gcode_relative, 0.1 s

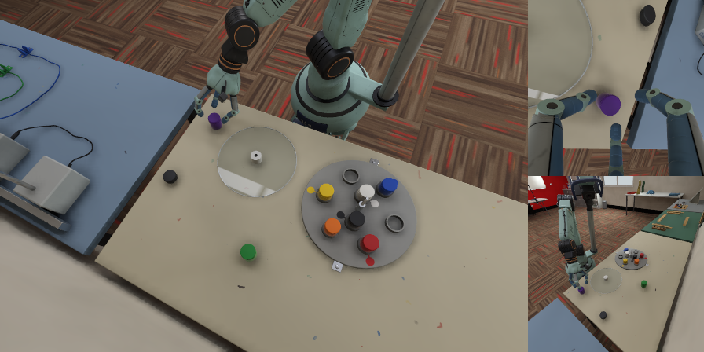R 361 -179 74, 47 -22 -86, 1 -97 25, 63, tips 0 -40 147, 34 19 147, -35 20 147. Base. Camera 671 265 703, -31 -28 -91, -57 82 -6

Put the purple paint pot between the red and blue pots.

G91 G1 X0.0 Y0.0 Z0.0 A0.0 B0.0 C0.0 S63.6
